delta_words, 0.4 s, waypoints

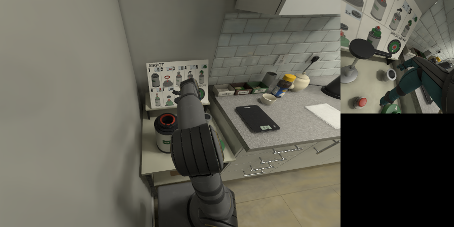R 134 456 515, 1 100 1, 60 -1 80, 81, tips 12 -10 103, 18 86 105, 3 90 105. Base. Camera 1480, 0 71 71, 100 0 0

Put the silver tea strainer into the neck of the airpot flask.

R right 116 down 107 away 72 tipaway 1 ccw 2t500500500i500503499m500500500 B500500500
